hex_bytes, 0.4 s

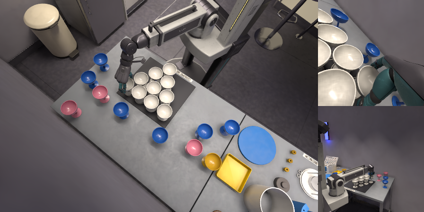R -147 878 458, 0 100 -1, -37 -1 -93, 93, tips 15 -8 122, 24 102 120, 6 102 123, -8 29 68, -17 30 59. Base. Camera 981, 5 94 34, 100 -5 0

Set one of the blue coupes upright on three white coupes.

8028037718008008000007FE7F47FF8008008008018168017F480D82C7F080583B800800800
